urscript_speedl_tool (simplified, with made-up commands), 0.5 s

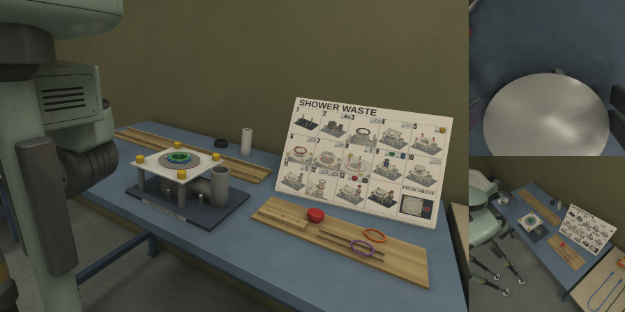R -567 387 941, 0 100 0, 24 0 -97, 120. Base. Camera 1252, 3 37 93, 100 -7 0

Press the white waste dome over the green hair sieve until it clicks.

speedl(in_tool([0.000, 0.000, 0.000, 0.00, 0.00, 0.00]), a=5)
rq_move(85)
set_base([0.000, 0.000, 0.000])
